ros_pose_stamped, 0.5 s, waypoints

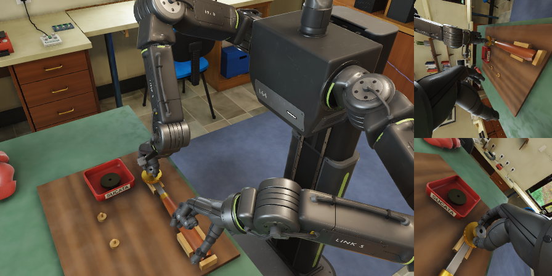R 454 -100 62, 0 0 -100, 12 -99 0, 26, tips 13 20 104, 20 59 106, 5 59 105, -9 36 47, -18 35 43. L 513 220 182, 68 -7 -73, 10 100 0, 70, tips 13 2 105, 20 -80 105, 5 -80 105, -8 -34 56, -18 -33 50. Base. Camera 684 566 723, -41 -67 -62, -86 51 1
right_pose: {position: {x: 0.4535, y: -0.1005, z: 0.0616}, orientation: {x: 0.998, y: 0.060, z: -0.001, w: 0.000}}
right_gripper: {position: 0.0261}
right_thumb: {thumb_x: 0.0126, thumb_y: 0.0201, thumb_z: 0.1041}
right_index: {index_x: 0.0203, index_y: 0.0590, index_z: 0.1055}
right_middle: {middle_x: 0.0050, middle_y: 0.0586, middle_z: 0.1053}
right_ring: {ring_x: -0.0089, ring_y: 0.0358, ring_z: 0.0472}
right_little: {little_x: -0.0184, little_y: 0.0348, little_z: 0.0425}
left_pose: {position: {x: 0.5134, y: 0.2202, z: 0.1819}, orientation: {x: 0.045, y: 0.930, z: -0.018, w: 0.366}}
left_gripper: {position: 0.0699}
left_thumb: {thumb_x: 0.0129, thumb_y: 0.0022, thumb_z: 0.1046}
left_index: {index_x: 0.0201, index_y: -0.0801, index_z: 0.1054}
left_middle: {middle_x: 0.0053, middle_y: -0.0804, middle_z: 0.1052}
left_ring: {ring_x: -0.0080, ring_y: -0.0341, ring_z: 0.0557}
left_little: {little_x: -0.0176, little_y: -0.0327, little_z: 0.0504}
base: {forward: 0.0000, left: 0.0000, turn_left: 0.000}

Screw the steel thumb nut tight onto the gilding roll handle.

right_pose: {position: {x: 0.4533, y: -0.1014, z: 0.0616}, orientation: {x: 0.805, y: 0.593, z: -0.001, w: 0.000}}
right_gripper: {position: 0.0316}
right_thumb: {thumb_x: 0.0126, thumb_y: 0.0177, thumb_z: 0.1041}
right_index: {index_x: 0.0203, index_y: 0.0614, index_z: 0.1055}
right_middle: {middle_x: 0.0050, middle_y: 0.0611, middle_z: 0.1052}
right_ring: {ring_x: -0.0084, ring_y: 0.0333, ring_z: 0.0514}
right_little: {little_x: -0.0180, little_y: 0.0337, little_z: 0.0479}
left_pose: {position: {x: 0.5132, y: 0.2195, z: 0.1822}, orientation: {x: 0.045, y: 0.929, z: -0.017, w: 0.366}}
left_thumb: {thumb_x: 0.0129, thumb_y: 0.0017, thumb_z: 0.1046}
left_index: {index_x: 0.0200, index_y: -0.0803, index_z: 0.1053}
left_middle: {middle_x: 0.0053, middle_y: -0.0806, middle_z: 0.1052}
left_ring: {ring_x: -0.0080, ring_y: -0.0341, ring_z: 0.0558}
left_little: {little_x: -0.0174, little_y: -0.0327, little_z: 0.0505}
base: {forward: 0.0001, left: 0.0000, turn_left: 0.000}
